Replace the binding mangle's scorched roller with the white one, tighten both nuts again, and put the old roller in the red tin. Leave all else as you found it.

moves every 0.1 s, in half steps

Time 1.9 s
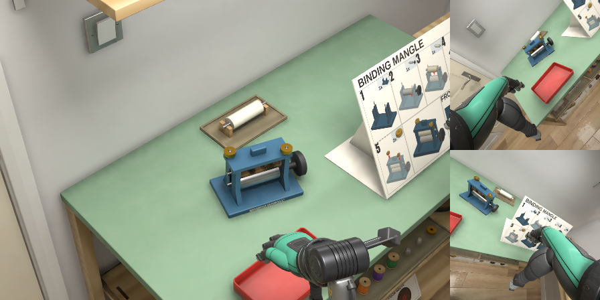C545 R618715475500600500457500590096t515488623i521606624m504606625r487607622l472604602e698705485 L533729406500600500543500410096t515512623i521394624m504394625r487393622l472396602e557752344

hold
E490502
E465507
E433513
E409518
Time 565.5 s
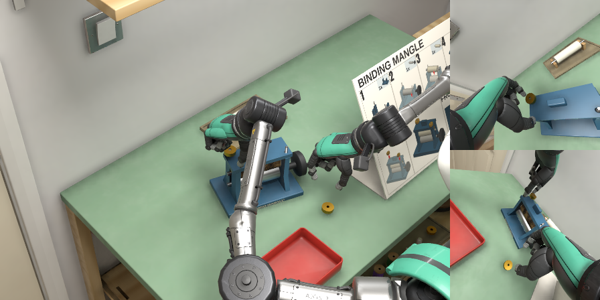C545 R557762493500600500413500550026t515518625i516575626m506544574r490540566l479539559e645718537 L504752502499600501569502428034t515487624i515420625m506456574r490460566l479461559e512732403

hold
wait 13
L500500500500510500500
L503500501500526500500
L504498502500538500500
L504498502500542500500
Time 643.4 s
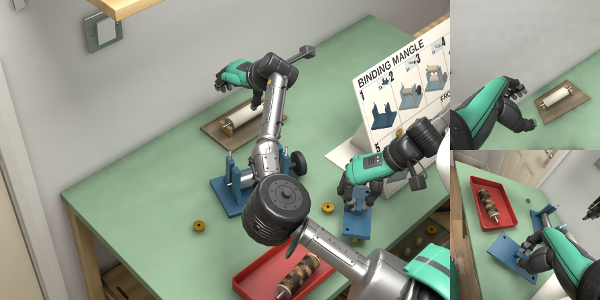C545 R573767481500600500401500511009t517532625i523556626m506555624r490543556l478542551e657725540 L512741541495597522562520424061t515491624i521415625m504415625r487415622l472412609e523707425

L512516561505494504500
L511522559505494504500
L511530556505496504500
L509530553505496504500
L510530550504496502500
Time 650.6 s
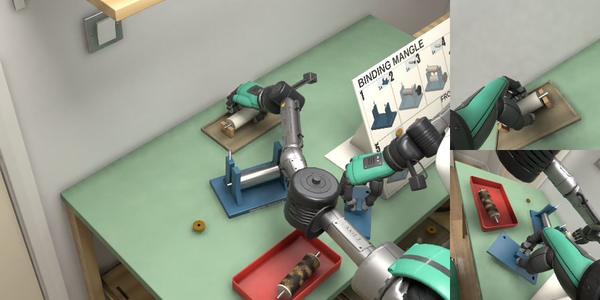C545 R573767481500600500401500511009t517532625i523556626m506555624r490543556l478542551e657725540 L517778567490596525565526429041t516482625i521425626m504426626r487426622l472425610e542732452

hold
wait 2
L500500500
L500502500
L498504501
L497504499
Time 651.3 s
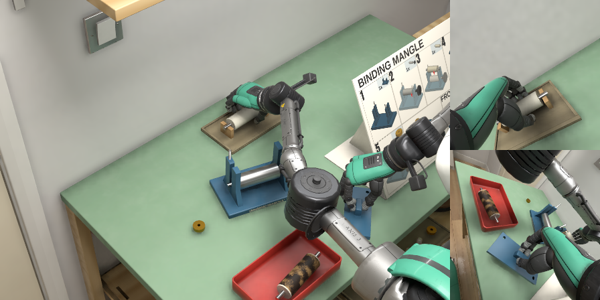C545 R573767481500600500401500511009t517532625i523556626m506555624r490543556l478542551e657725540 L517779568490596525565526429043t516482625i521425626m504425626r487424622l472422609e543732452

Lt499500500
hold
hold
Lt500494500i500506500m500506500r500506500l500504500
hold
Lt500494500i500506500m500506500r500506500l500504500
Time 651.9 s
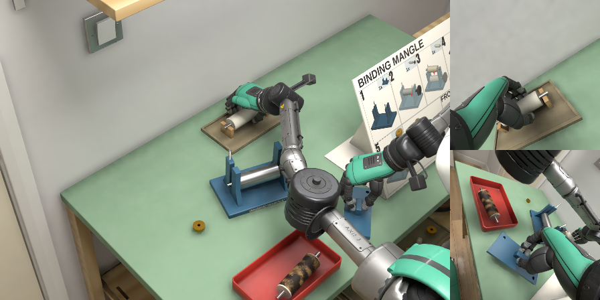C545 R573767481500600500401500511009t517532625i523556626m506555624r490543556l478542551e657725540 L517779568490596525565526429033t515478625i521430626m504430626r487429622l472425609e543732452

Lt500498500i500506500m500506500r500506500l500505500
Lt500500499i500506500m500506500r500506500l500505500
Lt501493499i500504499m500502499r500506500l500506500
Lt502478495i500509497m500503498r501503499l500507500
Lt503465489i499514495m500506497r501505498
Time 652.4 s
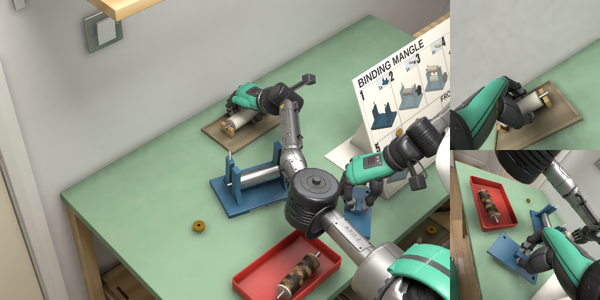C545 R573767481500600500401500511009t517532625i523556626m506555624r490543556l478542551e657725540 L517779568490596525565526429029t515477625i521433625m504433625r487434622l472434609e543733452

Lt504463486i499517494m500508497r501506498l500502500
Lt503464486i499519494m501510497l501503499
Li500520493
hold
Ll500502500
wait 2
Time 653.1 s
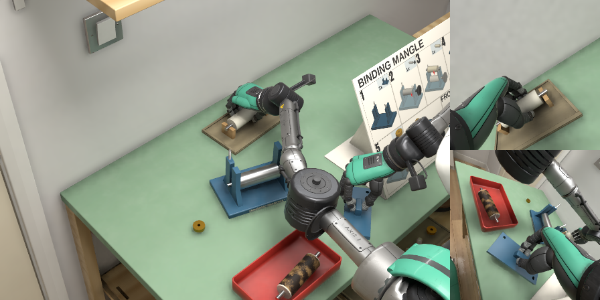C545 R573767481500600500401500511009t517532625i523556626m506555624r490543556l478542551e657725540 L517779568490596525565526429026t517475624i522433625m505434625r488435622l472435609e543733452

L502496499
L502492499t500465486l501502500
L502488499
L502486499
L501486497
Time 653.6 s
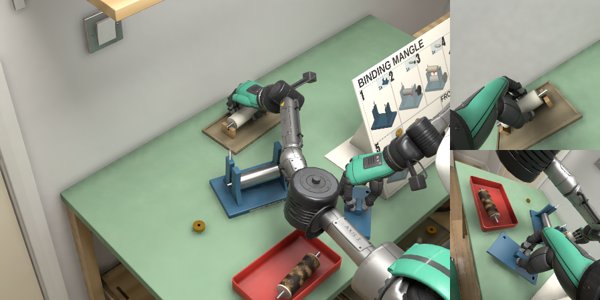C545 R573767481500600500401500511009t517532625i523556626m506555624r490543556l478542551e657725540 L517777568490596526565526429026t517475624i522433625m505434625r488435622l473435610e542732452

L501486497
L501486497
L502486499
L502486499
L502486499
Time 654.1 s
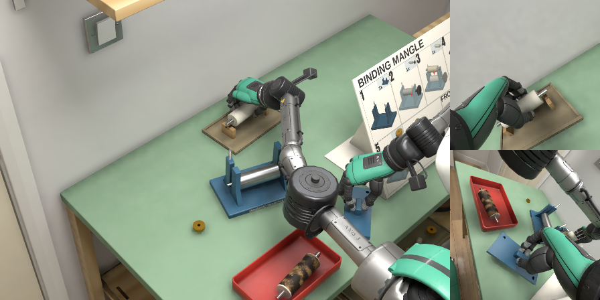C545 R573767481500600500401500511009t517532625i523556626m506555624r490543556l478542551e657725540 L517774567490596526565526429026t517475624i522433625m505434625r488435622l473435610e542730452

L501490497
L501494497t499466486l501503499
hold
hold
L502488499t498465486l501501500
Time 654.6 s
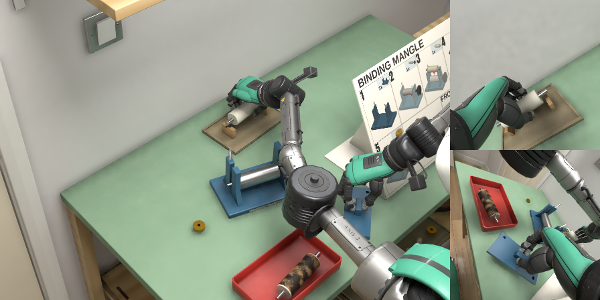C545 R573767481500600500401500511009t517532625i523556626m506555624r490543556l478542551e657725540 L517774567490596526565526429026t517475624i522433625m505434625r488435622l473435609e541730451

L502480499501500502500
L502472496
L501472494
L500468493
L500466493
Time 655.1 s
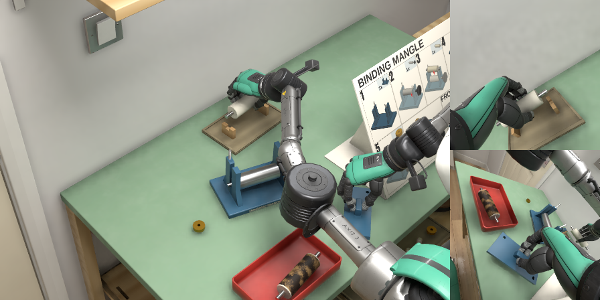C545 R573767481500600500401500511009t517532625i523556626m506555624r490543556l478542551e657725540 L517767566489596526565527429026t516475624i522433625m505434625r488434622l473434609e540727450

L502464492
L501466490
L502464487
L502464485
L503462479500502500500
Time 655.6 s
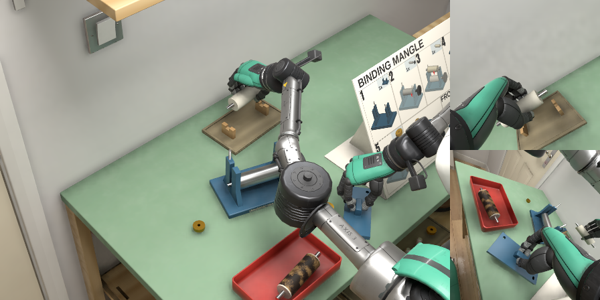C545 R573767481500600500401500511009t517532625i523556626m506555624r490543556l478542551e657725540 L517758563489596526565527429026t516475624i522433625m505434625r488434622l473434609e537723448

L501460471499504498500
L501460464499506498500
L501464460498506497500
L501464457496508498500
L500466455496508498500
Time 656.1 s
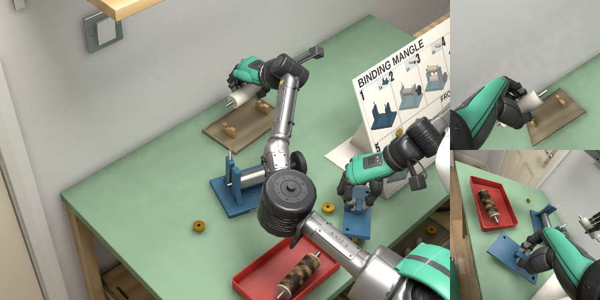C545 R573767481500600500401500511009t517532625i523556626m506555624r490543556l478542551e657725540 L518749553492596525561525425026t516475624i522433625m505434625r488434622l473434609e529719439

L502472454496508498500
L501478452496510498500
L501486452495510496500e474490458
L504490453495508496500t499466487i498519494r501507498l502502499
L505494452495510496500
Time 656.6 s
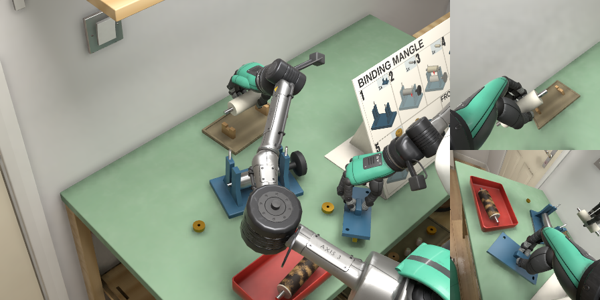C545 R573767481500600500401500511009t517532625i523556626m506555624r490543556l478542551e657726540 L518745541496597523556521420026t516475624i521433625m505434625r488435622l473434609e522717427

L505492452495510496500
L505494452493510497500i500519494l501500500
L507494451493510497500
L508494453492510495500
L506494454492510495500
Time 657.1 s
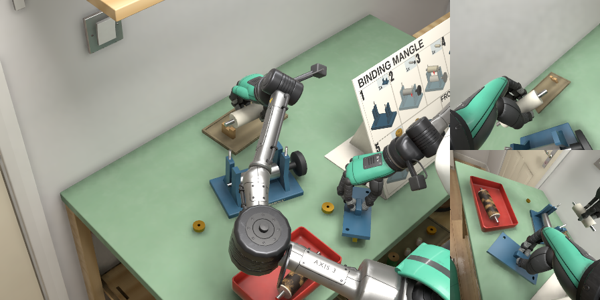C545 R573767481500600500401500511009t517532625i523556626m506555624r490543556l478542551e657726540 L520744528501598518549515414026t515475624i521433625m504434625r488435622l474434609e516717417

L508496455493510497500
L509498457493508497500e491496466
L509500461493508497500l499501500
Rt501520494 L507500465496506498500
L506504468496506498500
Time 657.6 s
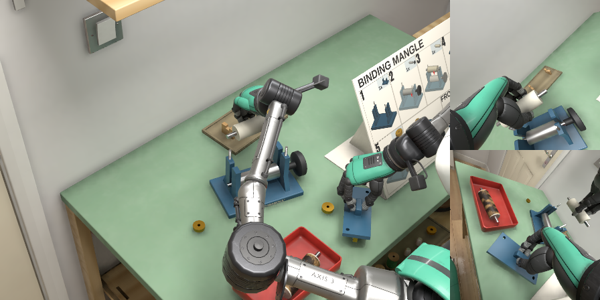C545 R573767481500600500401500511009t517532625i523555626m506555624r490543556l478542551e657726540 L522744518505599513543510410026t515475624i521433625m504434625r488435622l473434609e514718408

L505506471494504499500
L507508474494504499500l500502500
L509510476496504498500
L506510480496504498500
L506510482
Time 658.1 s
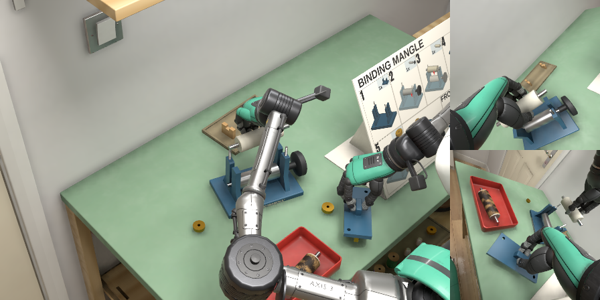C545 R573767481500600500401500511009t516532625i523555626m506556624r490543556l478542551e657726540 L523747511507599509540506409026t515475624i521434625m504435625r488435622l473434609e513719403

L503504489497502499500l501503499
Rt503520494i498487495
hold
hold
Lr500507497l500501500
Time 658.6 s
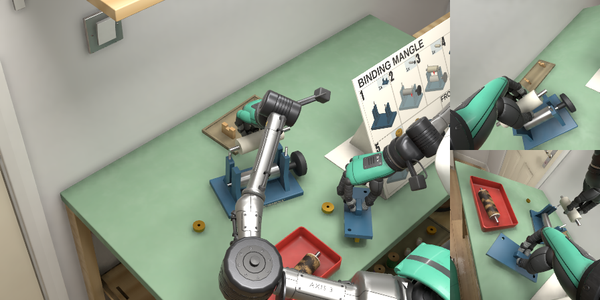C545 R573767481500600500401500511009t517532626i524555626m506556624r490543556l478542551e657725540 L524748511507599508539505408026t515475624i521434625m504435625r488435622l473435609e512720402

L499500498501502502500
L499502498499504503500
L499504498499504503500
L501506497499506503500r501506498
L500508496499506503500
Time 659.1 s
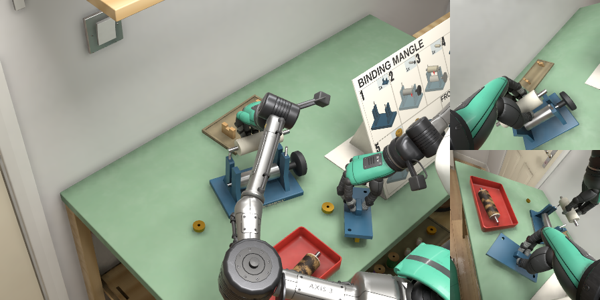C545 R573767481500600500401500511009t517532626i524555626m506556624r490543556l478542551e657725540 L523749510505600508536505407026t515475624i521434625m504435625r487435622l473434609e512720402

Rt504520494 L498508497499504503500
L499508498499504503500
L502508499
L502508499498502501500
L500510500
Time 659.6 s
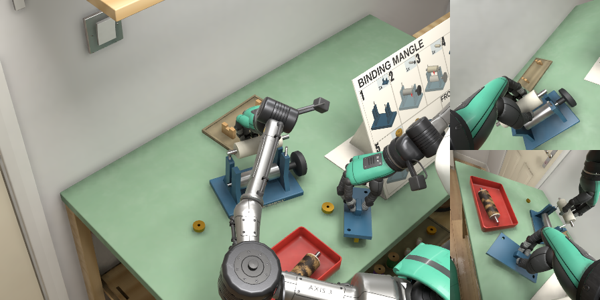C545 R573767481500600500401500511009t517532626i524555626m506556624r490543556l478542551e657725540 L523752510504600507533505406026t515475624i521434625m504435625r488435622l473434609e512721401

L500512500
L502512499e501498497
L502510499
L502506499
L502510499
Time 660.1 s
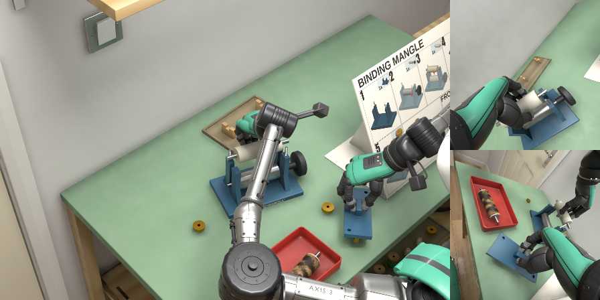C545 R573768481500600500401500511009t517532626i524555626m506556624r490543556l478542551e657725540 L523755510504600507533505406026t515475624i521434625m504435625r488435622l473434609e512722401

L500508500
L500506500
L500502500
hold
L502498499
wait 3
L502500499
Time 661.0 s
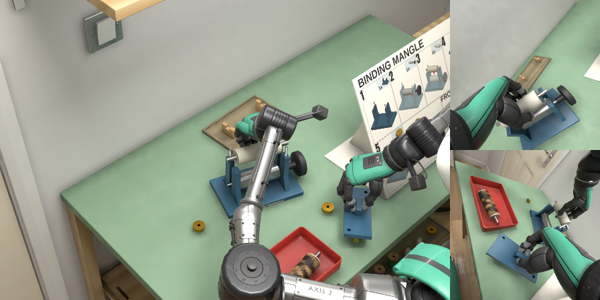C545 R573767481500600500401500511009t517532626i524555626m506556624r490543556l478542551e657725540 L523757510504600507533505406026t515475624i521434625m504435625r488435622l473434609e512722401

L502504499
L502508499
L500508500
L500508500
L502508499
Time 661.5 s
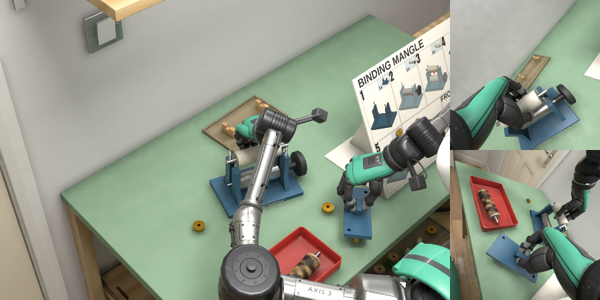C545 R573767481500600500401500511009t517532626i524555626m506556624r490543556l478542551e657725540 L523759510504600507533505406026t515475624i521434625m504435625r488435622l473434609e512723401

L502510499
L500510500
L501510502
L501508502
Rt504520493 L502508499
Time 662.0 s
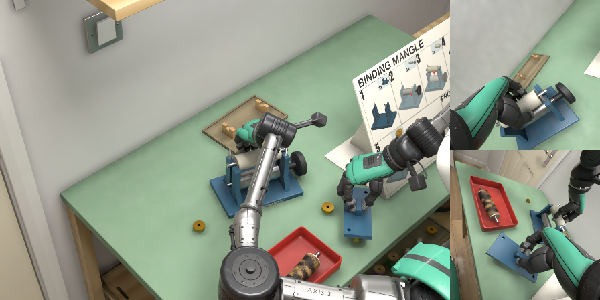C545 R573767481500600500401500511009t517532626i524555626m506556624r490543556l478542551e657725540 L523762510504600507533505406026t515475624i521434625m504435625r488435622l473434609e512725401

L502498499
hold
hold
hold
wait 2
Lt504465486m500509496r500505499
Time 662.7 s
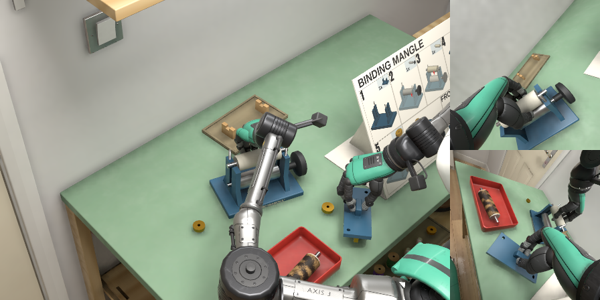C545 R573767481500600500401500511009t518532625i524556626m506556624r490543556l478542551e657725540 L523762510504600507533505406026t515475624i521434625m504435625r488435622l473434609e512725401

hold
L501500497
L499502498
L500504500
L500504500
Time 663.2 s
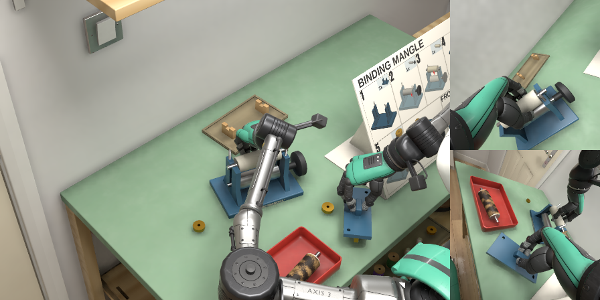C545 R573767481500600500401500511009t518532625i524556626m506556624r490543556l478542551e657725540 L523762510504600507533505406025t516474624i521434625m504435625r487435622l473435609e512725401

L500504500
L500506500
L500506500
L500506500
L500504500
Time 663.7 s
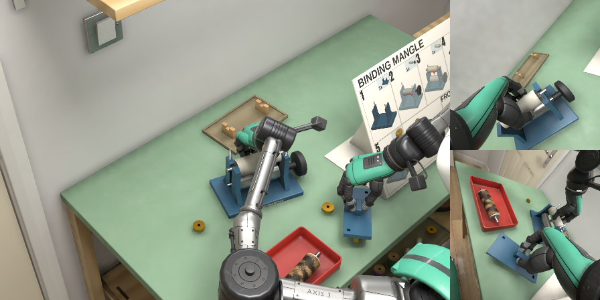C545 R573767481500600500401500511009t518532625i524556626m506556624r490543556l478542551e657725540 L523764510504600507533505406025t516474624i521434625m504435625r487435622l473435609e512726400

L500506500
L500506500
L500506500
L500506500
L500506500
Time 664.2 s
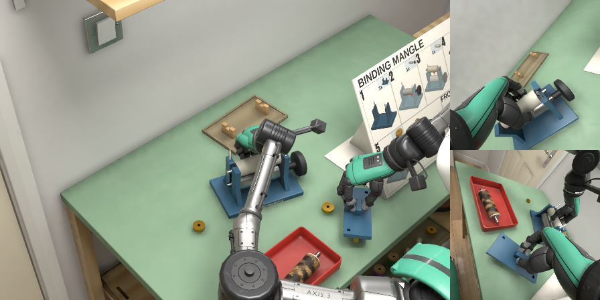C545 R573767481500600500401500511009t518532625i524556626m506556624r490543556l478542551e657725540 L523766510504600507533505406025t516474624i521434625m504435625r487435622l473435609e512727400

L500504500
L500504500
L500504500
L500504500
L500502500
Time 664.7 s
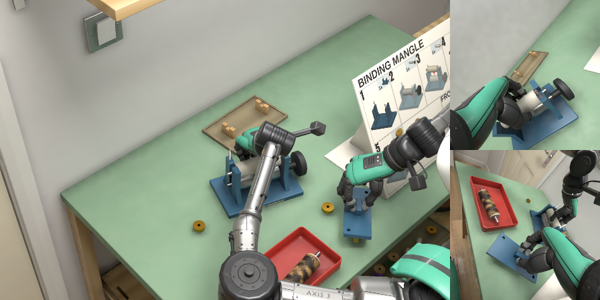C545 R573767481500600500401500511009t518532625i524556626m506556624r490543556l478542551e657725540 L523767510504600507533505406025t516474624i521434625m504435625r487435622l473435609e512727400

L500502500
L500504500
hold
hold
hold
Lt501480494i500511497m500505498r500503499l500501500
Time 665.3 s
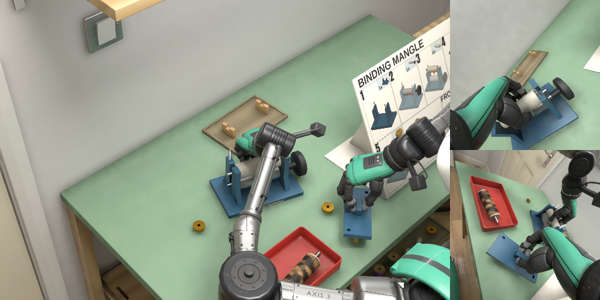C545 R573767481500600500401500511009t518532625i524556626m506556624r490543556l478542551e657725540 L523768510504600507533505406025t516474624i521434625m504435625r487435622l473435609e512727400

Lt500498500i500501500m500501500r500501500l500501500
Lt500501500i500499500m500499500r500499500l500499500
Lt500501500i500498500m500498500r500498500l500498500
L502500499t500501500i500498500m500498500r500497500l500497500
Lt500501500i500498500m500497500r500497500l500496500
Lt500506500i500493500m500493500r500491500l500490500
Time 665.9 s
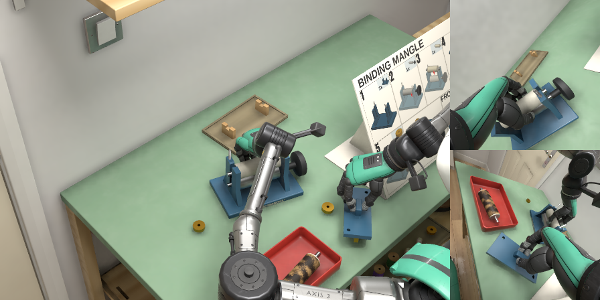C545 R573767481500600500401500511009t518532625i524556626m506556624r490543556l478542551e657725540 L523768510504600507533505406032t516478624i521431626m504432625r487432622l473432609e512727400

Lt499511500i500488500m500488500r500487499l500486500
Lt499510500i500489500m500488500r500487499
Ll500493500
Ll499496500
hold
hold
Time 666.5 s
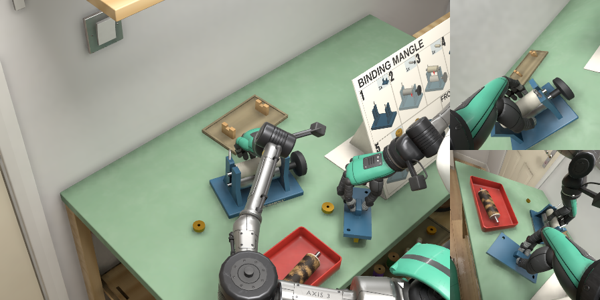C545 R573767481500600500401500511009t518532625i524556626m506556624r490543556l478542551e657725540 L523768510504600507533505406056t515489624i521418626m504418625r487417621l472415609e512727400

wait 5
L499488498
L499478498
L499468498r500501500
L500466500
L500462500
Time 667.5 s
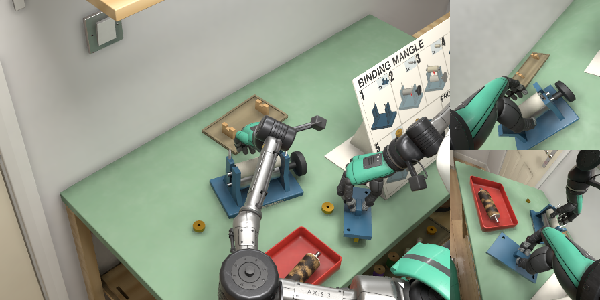C545 R573767481500600500401500511009t518532625i524556626m506556624r490543556l478542551e657725540 L523763510504600507533505406056t515489624i521418626m504418625r487417621l472415609e512726400

L502458499
L501450497
L500446496
L496448493
L489456490e502480492
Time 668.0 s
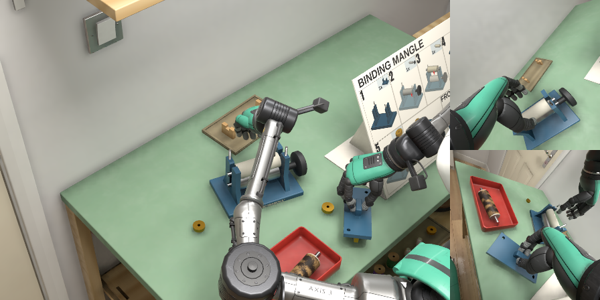C545 R573767481500600500401500511009t518532625i524556626m506556624r490543556l478542551e657725540 L522750509504600507533505406056t515489624i521418626m504418625r487417621l472415609e512722401

L482470486
L474482481500502500500
L464490473498504501500
L451492467498504501500
L445492461497506499500
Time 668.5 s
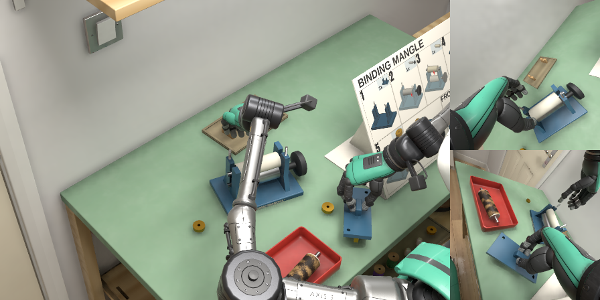C545 R573768481500600500401500511009t518532625i524556626m506556624r490543556l478542551e657725540 L514745503504600506531505405056t515489624i521418626m504418625r487417621l472415609e512721395

L442494456496506500500
L440496453497506502500
L441496454497506502500
L443498458497508502500e501500471
L445500464498508501500
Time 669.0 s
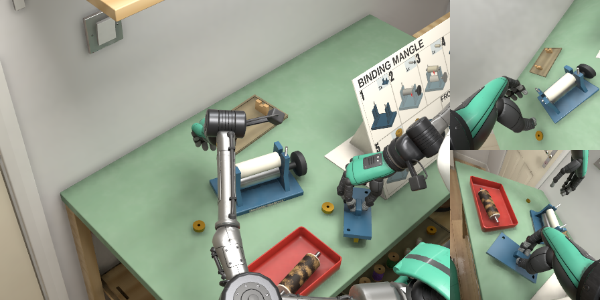C545 R573767481500600500401500512009t518532625i524556626m506556624r490543556l478542551e657725540 L499744492503600503525502403056t515489624i521418626m504418625r487417621l472415609e512722387

L446508466498506501500
L447514467498508504500
L449522468498508504500
L453528470498508501500
L457530473498506501500
